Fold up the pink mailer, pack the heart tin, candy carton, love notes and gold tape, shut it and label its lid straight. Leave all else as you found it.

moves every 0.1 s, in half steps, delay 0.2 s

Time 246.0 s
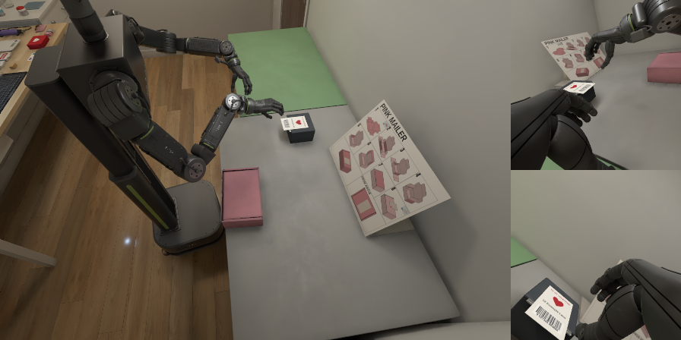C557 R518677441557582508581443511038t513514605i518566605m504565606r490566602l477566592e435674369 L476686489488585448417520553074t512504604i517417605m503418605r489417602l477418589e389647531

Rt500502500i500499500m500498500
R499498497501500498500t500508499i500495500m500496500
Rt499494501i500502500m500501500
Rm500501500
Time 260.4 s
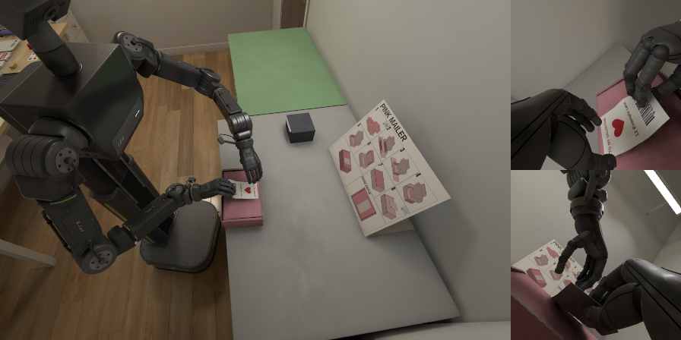C557 R473694358585553505552415509000t513534604i518542603m503542604r490541601l477542592e378673295 L489690367503599488468512594038t512486604i517436605m503435605r490435602l477433592e445652461

L499544471
L497538486
L498526496
hold
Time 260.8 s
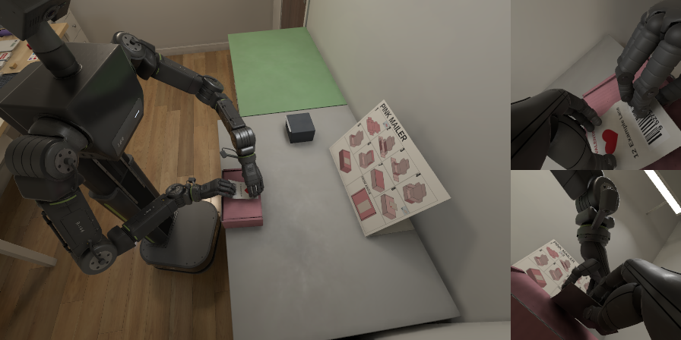C557 R473694358585553505552415509000t513534604i518542603m503542604r490541601l477542592e378673295 L490698359501600495470505595038t512486604i517436605m503435605r490435602l477433592e449654450

hold
Lt501499501
hold
Rt501521490m502491495 Lt502498501m500499501
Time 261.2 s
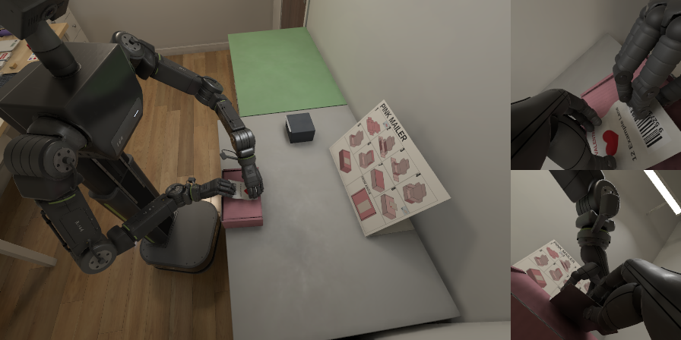C557 R473694358585553505552415509000t513534604i518541603m503542603r490541601l477542592e379673295 L489698358501600496470504595039t512487604i517436605m503436605r490435602l477433592e449654448

Rt500511496i499491496m501496498
Rt499500500i500500501m499500500 Lt502498501
Rt500499500i500501500m499501500r500501500l500501500
Rt500499500i500502500m499502500r500502500l500502500 Lt502497501
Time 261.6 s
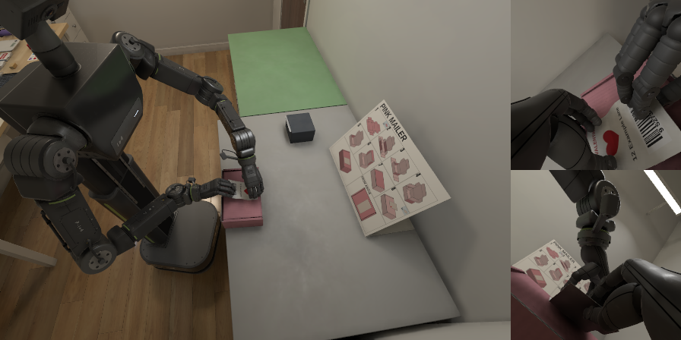C557 R473694358585553505552415509000t513534604i518542604m503543604r490541601l477542592e379673295 L489698358501600496470504595039t512487604i517436605m503436605r490435602l477433592e449654448

Rt500498499i500502499m500502499r500503500l500503500 Lm500498500
Rt500498500i500503500m500503500r500504500l500504500
Rt500497500m500503500 L496518502
Rt500497500i500501500
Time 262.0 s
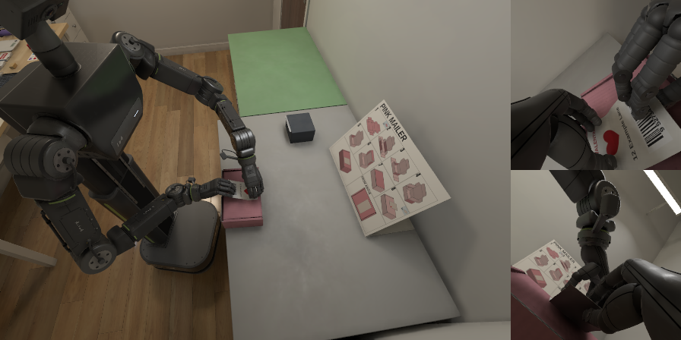C557 R473694358585553505552415509000t512531604i518544603m502545603r490543600l477544592e379673295 L489698358501600496470504595039t512487605i517436605m503435605r490435602l477433592e449654448

Rt501493500i500505501m500506501r500508501l500507500 Lm500501500
Rt501491500i500508501m500508501r500509501l500511500
Rt501491500i500508501m501507501r500509501l500509500 Lt503498500
Ri500506501m501504501l500506500
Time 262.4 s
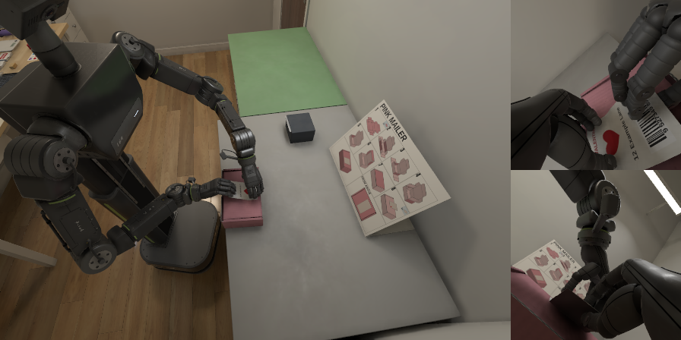C557 R473694358585553505552415509010t513526604i518548604m502550604r490549601l476550592e379673295 L489698358501600497470504595039t512486605i517436605m503434605r490435602l477433592e449654448

Rm501502501r499503501 Lt503497500m500501500
Rt500499500 Lt503497500
R493500500t500499500i500501500m500502500r500502500 Lm500502500
R483502501501500503500i500501500r500501500
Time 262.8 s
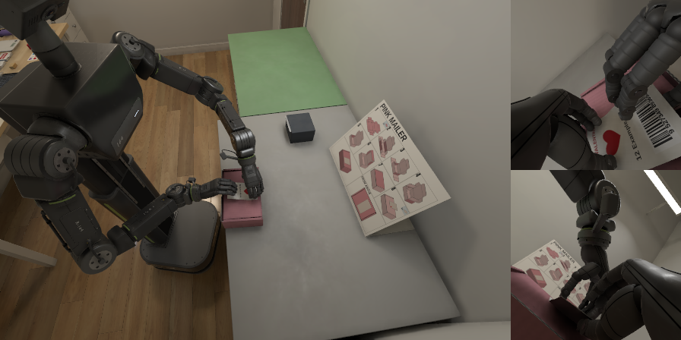C557 R473694358585553505552415509024t513519604i518555605m503555605r490556602l476558592e379673295 L489698358501600496470504595039t512487605i517436605m503434605r490435602l477433592e449654448

R469500500501500505500i500502500r500502500l500502500
R462496498500500507500t500501500m500501500r500501500
R461488495499500513500i500502500m500501500r500502500 Lm500499500
R464478494499500521500m500501500r500501500e473488479
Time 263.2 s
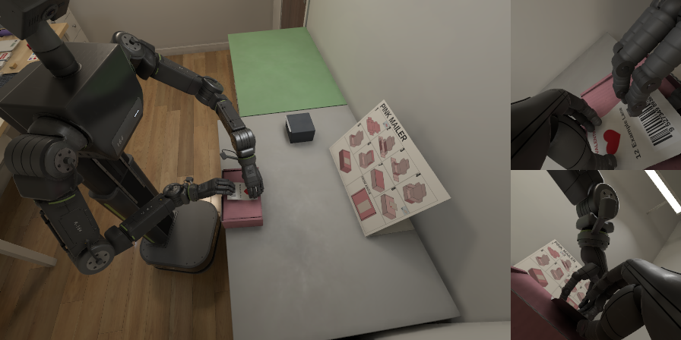C557 R470694358584554505554416509026t513518604i518557605m503557605r489558602l476559592e377673295 L489698359501600496470504595038t512486604i517436605m504436605r490435602l477433592e449654448

R473472491498496527500t500502500i500499500m500499500r500499500
R493474481496486530500t500507499i500496499m500498499r500499500
R511482474494476529500t500502500i500499500m500499500r500497500l500498500 Lt503497501
R527488467493470526500t500508498i500496499m500498499r500498500
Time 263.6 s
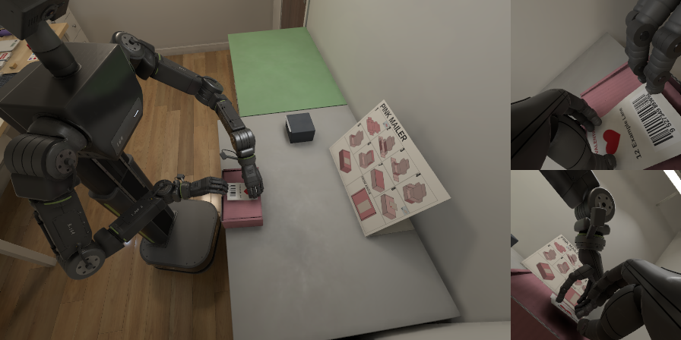C557 R464691357577564506563423510025t513520604i518558605m503557605r489558602l476560592e372671291 L489698359501600496470504595038t512486604i517436605m503435605r490435602l477433592e449654448

R533494464492466525500t500500501i500500501m500499501r500498500l501498500 Lt504498501
R540498461492464525500t500503500i500499500m500499500r500498500l501497500
R540500461493462524500t501510498i500495499m500497500r500496500l500496500
R541502459493462524500t500502500i500497500m500496500l500496500 Lt504497500
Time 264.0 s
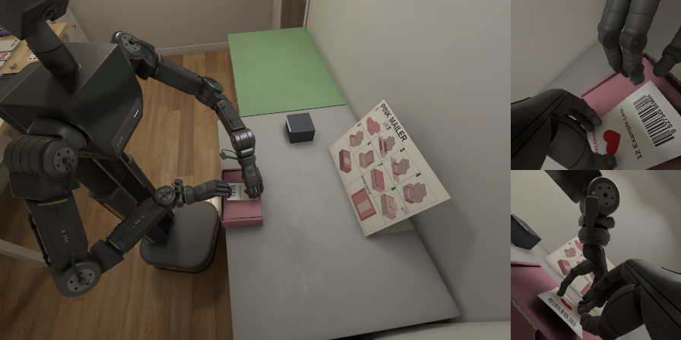C557 R468690352564576515572435525017t513525604i518555605m503556605r489556602l477558592e378664280 L489698359501600497470504595038t512486605i517436605m503435605r490435602l477433592e449654448

R543502460493462524500t499501501i500497501m500495501r500496500l500496500
R544504459492462525500t499497501i500501500m501500500
R544502459492464525500t501508498i500496499m500498499r500496500l500496500
R544500461493464526500t500502500i500496500m500497500
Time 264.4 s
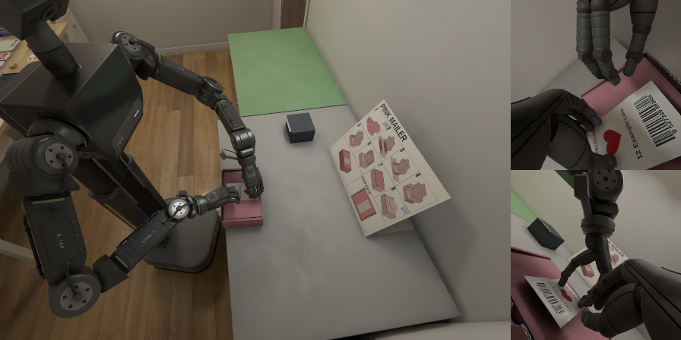C557 R475691346548584523572447544010t513529604i518552606m503551606r489551602l477553592e391651268 L489698359501600497470503595038t512486604i517436605m503435605r490435602l477433592e449654448

R538496464495472520500t501508498i500495499m500496499
R524496475497482512500t502516494i499491497m500494498
R511498486t500499500i500499500m500499500
Rt500504498i500496499m500498500
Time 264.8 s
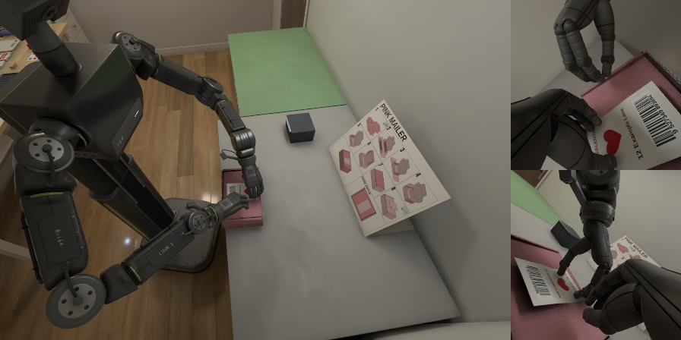C557 R481691340532591528568458560000t513535603i518547604m504548605r489548602l477550592e405635262 L490698358501600497470503595039t513487604i517436605m504435605r490435602l477433592e449654448

R500500500499500502500t499492503i500501501m500502502
Rm500501501
Rt500495502
R499504502
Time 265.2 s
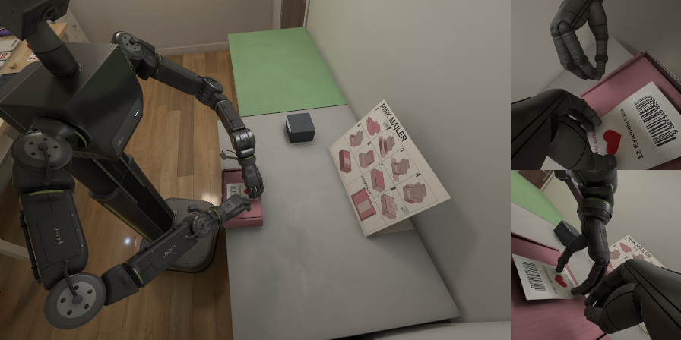C557 R482691339530591528567459561000t513534603i518546605m503547605r489548602l477550592e408631261 L489698358501600497470504595039t512487604i517436605m504435605r490435602l477433592e449654448

R496520500500498500500
R492536498
R490544497
R495540497
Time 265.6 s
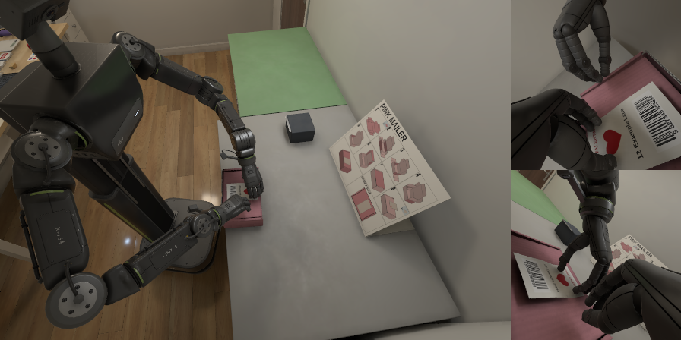C557 R481692339530591528567459562004t513531604i518547605m503548605r489548602l477550592e408631261 L489698359501600497470504595039t513486604i517436605m504435605r490435602l477433592e449654448

R497536498
R499530497
R498522499
R502518501t500495502
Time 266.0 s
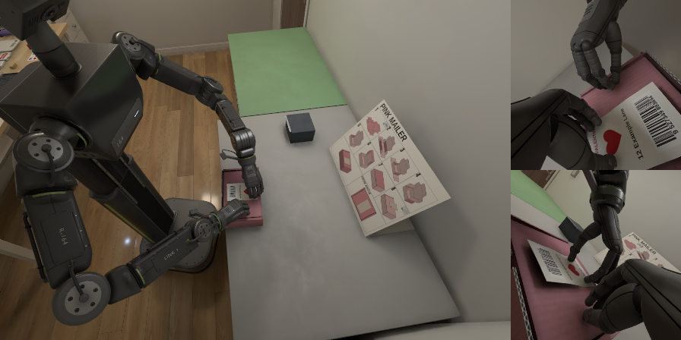C557 R480699339530591528567459562001t513534604i518547605m503548605r489548602l477550592e407636263 L489698358501600497470504595039t512486604i517436605m504435605r490435602l477433592e449654448

R505516503t500492503
Rt500490503 Lt506496501
Rt500488504
Rt499487504
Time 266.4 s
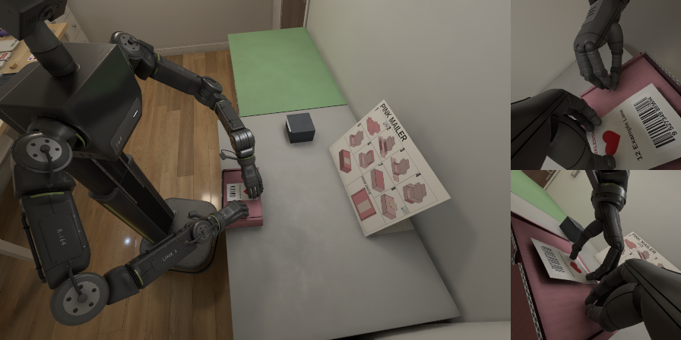C557 R480699338530591528567459562000t513538602i518548606m503548605r489548602l477550592e406636263 L489698358501600497470504595039t511486604i517436605m504435605r490435602l477433592e449654448

Rt499485504 L496514502497498501500t507497500
Rt499484504 L487510502t507497500
Rt499483505 L476508502
Rt499482505 L460508501497498501500
R502516504497500501500t499480505 L450506502t505500500
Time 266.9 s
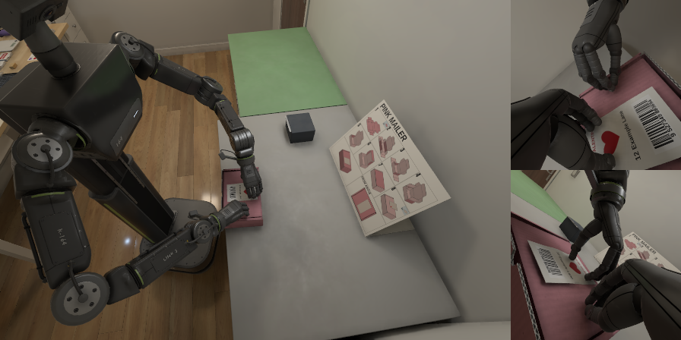C557 R480699338530591528567459562000t513537602i518548606m503548605r489548602l477550592e406636263 L488699358501600497470503595036t512484605i517436605m504435605r490435602l477433592e449654448

Rt499479504 L447508503
Rt499477504 L447508503t502503500
R503518502499500502500t499476503 L445508502t502504501
Rt499475503 L446506500t501504501m500501500r500501500l500501500
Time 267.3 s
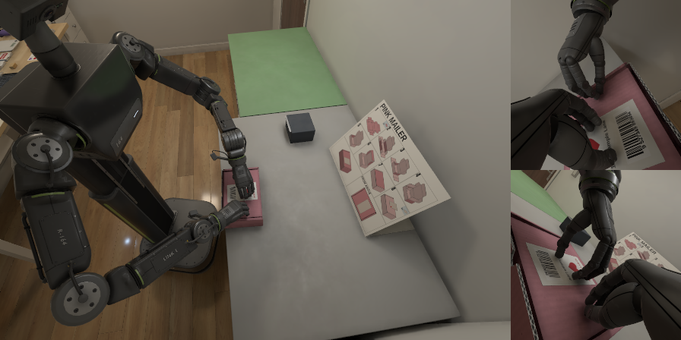C557 R480699338530591528567459562000t513537604i518548606m503548605r489548602l477550592e407636263 L480699358501600496469504595034t516482604i517436605m503435605r490435602l477433592e446656451

Rt499475503 L451502501t501505501
Rt498474504 L462496501t499501500i500501500r500504500l500504500
Rt498473504 L481484500t499493499i500504500m500501500
Rt498473504 L509478501t499484497i500508499m500503499r500505500l500504500
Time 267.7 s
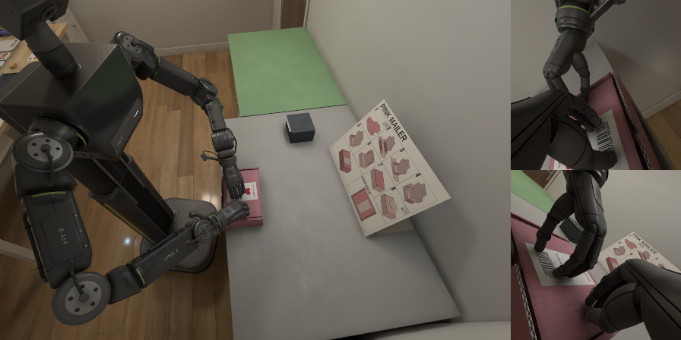C557 R480699338529591528567459562000t514535603i518548606m503548605r489548602l477550592e407636263 L472699358501600496469504595036t515484605i517436605m504436605r490436602l477434591e442659453

Rt498472504 L541482501t501476493i500512498m500506499l500503500
Rt498471504 L566490503t499501500i500503500m500504500r500504500l500504500
Rt498471503 L581492505t499504503i500502501m500508501r500505500l500505500
Rt498471503 L581496505t498507504i500501501m500510501r500505500l500505500
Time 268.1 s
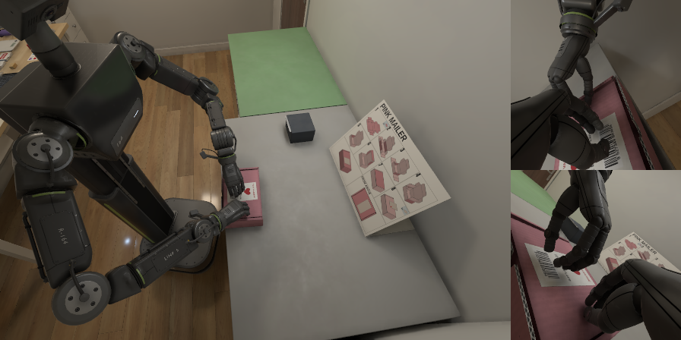C557 R480699338530591528567459562001t513535603i518548606m503548605r489548602l477550592e407636263 L474696358501600496469504595011t514466601i517446604m504440604r490441602l477439592e443658453

R500520500t498470503 L574500505i500504500m500505500r500505500l500505500
L557508502t500497500i500505500m500505500r500506500l500504500
L537514501t500498500i500501500m500501500l500504500
Rt497470503 L514516499t501491497i500503499m500503499
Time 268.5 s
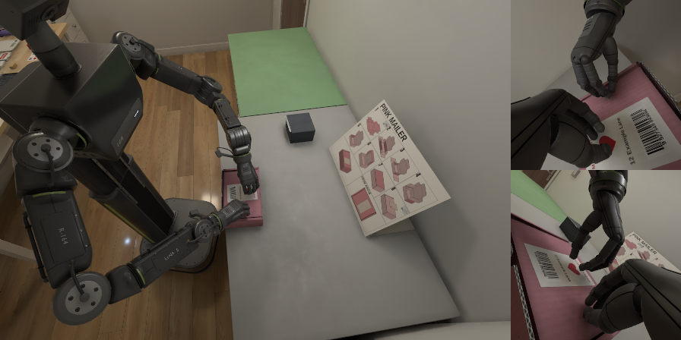C557 R480699339529591528567459562001t513534603i518548606m503548605r489548602l477550592e407636263 L487696359501600496469504595013t513474605i517447605m504448605r490447602l477445592e448655450

L494514499t500498500i500502500m500501500e499502502
L475512499t500495498i500503499m500502499e492506509
L459510499t501490496i500506498m500503498e486510512
L450508498t500502500i500500501m499500500e480514514
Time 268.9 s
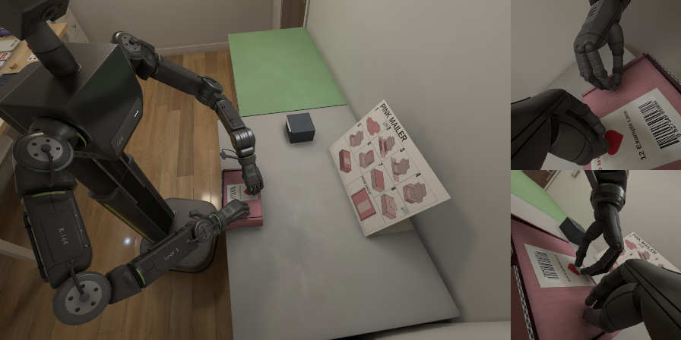C557 R480699339529591528567459562001t513534603i518548606m503548605r489548602l477550592e407636263 L489698359501600496469504595005t513468604i517450605m504451605r490451602l477448592e448654449

L445506497t499505502m500499501e480514514
L444506496t499507503i500498501
L444506496
L445504497i501499500
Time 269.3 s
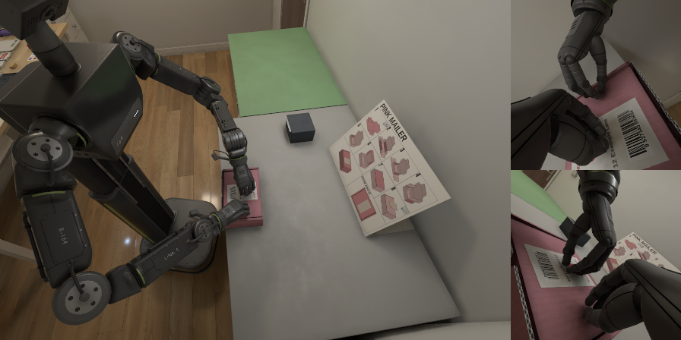C557 R480699339530591528567459562001t513534603i518548606m503548605r489548602l477550592e407636263 L481699358501600495469505595004t513468604i517452605m503451605r490451602l477448592e446656451

Rt498471503 L444502499m500499501
L453492500500500500500t501503500i500498500m500498500r500499500
L469472498498500499500i500499500m500499500
L485466498496500500500t501502500
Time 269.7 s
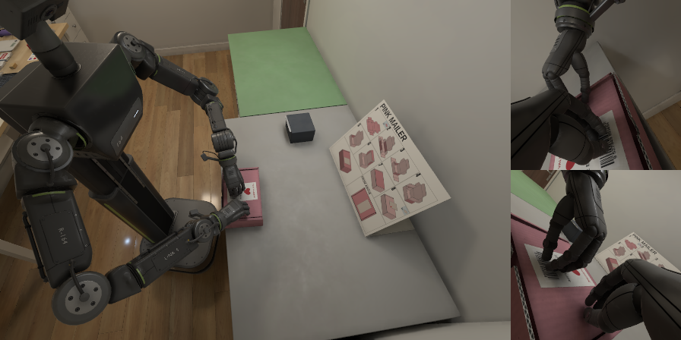C557 R480699339530591528567459562001t513534603i518548606m503548605r489548602l477550592e407636263 L472699358501600496469505595006t511469604i518451605m504451605r490451602l477448592e442658453

L494474499
Rt499472503
L500496500500500500500
hold
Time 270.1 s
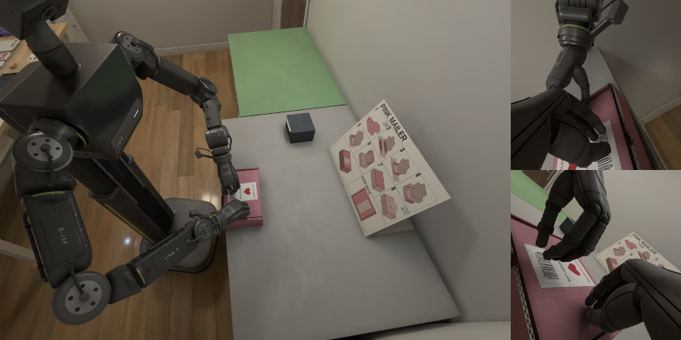C557 R480699339530591528567459562001t513534603i518548606m503548605r489548602l477550592e407636263 L469694357502600494469507595009t513472604i518450605m504450605r490450602l477448592e442659454

Rt499472503
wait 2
L502502501
Rt498471503 L503502502
L503502502
hold
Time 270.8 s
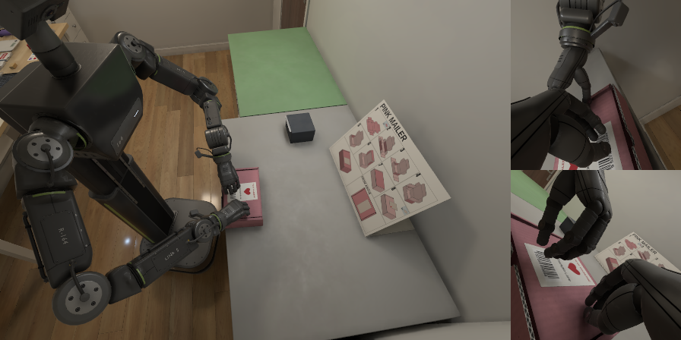C557 R480699339529591528567459562001t513534603i518548606m503548605r489548602l477550592e407636263 L469694357502600494469507595009t513472604i518450605m504450605r490450602l477448592e442659454

hold
Rt498471504
hold
Li500499500m500499500r500499500l500499500
R498506499 L500482504500498500500
R497492498t498468504i500502500m500502500r500503500l500502500 L499458513498496499500t500502500i500498500m500498500r500498500l500498500
R495476492t498468503 L500450535493486496500t500504500i500496500m500496500r500496500l500495500
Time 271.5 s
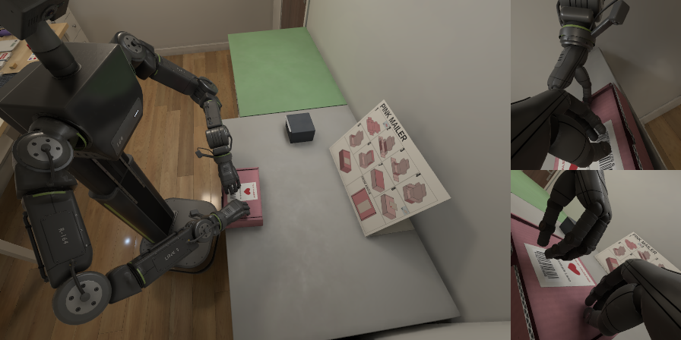C557 R481699339529591528567459562002t513533602i518548606m503548605r489548602l477550592e407636263 L469694358502600494469507595010t513472604i518450605m503450605r490450602l477448592e442659454

R491468483t498469501i500503500m500503500r500503500l500503500 L500456558487474490500t500502500i500498500m500498500r500498500l500498500
R492462472t498472498i500506500m500506500r500506500l500506500 L502470578484466488500t500506500i500494500m500494500r500494500l500494500
R492458460t500485498i500510500m500511500r500511500l500511500 L506478590482462487500t500502500i500498500m500498500r500498500l500499500
R492456451t501497500i500504499m500507499r500509500 L509484594480460486500t500507500i500494500m500494500r500493500l500494500
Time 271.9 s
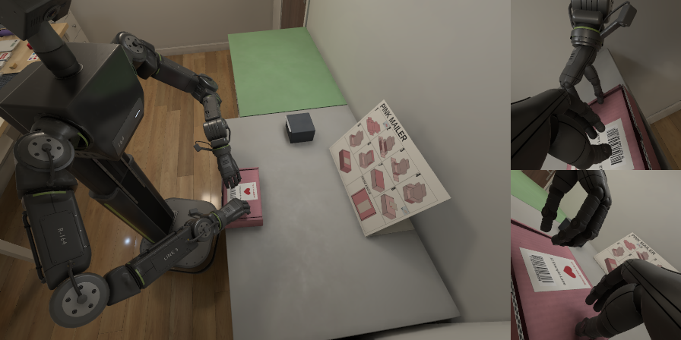C557 R481696338529592528567460562027t512510607i518550605m503550605r489551602l477552592e407633261 L470688362505599491462510592016t513475604i518447605m503446605r490446602l477444592e440658460

R493458446t501514502i500503499m500507499r500511500l500512500 L510486595480460486500t500502500i500499500m500499500r500499500l500498500
R494460445t501498499i500509500m500508500l500508500 L510486595480460486500t500507500i500494500m500494500r500494500l500493500
R493462442t500506499i500516501m500513501r500511500l500509500 L510484595483460485500t500501500i500499500m500499500r500499500l500499500
R493460442t500502498l501504500 L508484596483460485500t500506500i500494500m500494500r500494500l500494500
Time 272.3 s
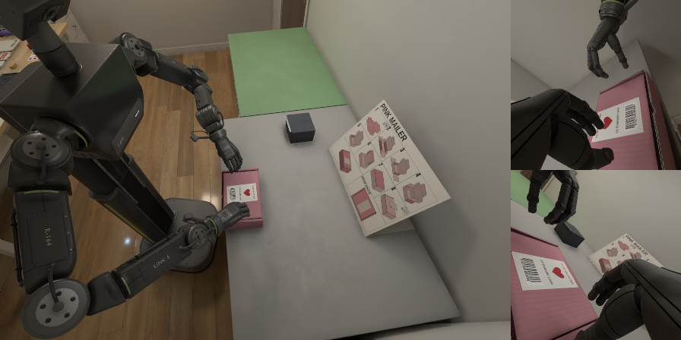C557 R479689330529592528567460562044t513500606i518556605m503559605r489562602l477564592e404624257 L472684377516597482444524579026t513480604i518442605m503441605r490441602l477439592e428657474

R492460444t500505499i500507500m500506500r500505500l501502500 L507482593483460485500t500510500i500490500m500490500r500490500l500490500
R493470458l500502500 L504486570486470489500t500511500i500489500m500489500r500490500l500490500
Lr500493500
Ll500498500
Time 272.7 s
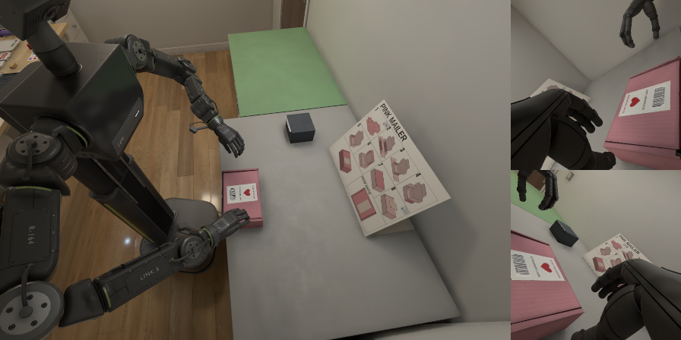C557 R478682320529591528567459562053t513506605i518572606m503571606r489572602l477572592e401613254 L474681393528593477430536561038t512486604i518435605m503435605r490435603l477432592e414654486

L501502505
hold
R499498502
hold
